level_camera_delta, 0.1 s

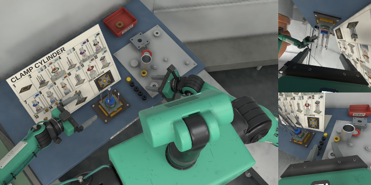R 106 1359 683, -75 57 33, 41 0 91, 47. L -167 1299 537, 72 21 66, -67 0 74, 110. Base. Camera 1436, 4 91 42, 100 -4 0

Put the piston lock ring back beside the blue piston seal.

R517512513500506500500 L500500500 B500500500
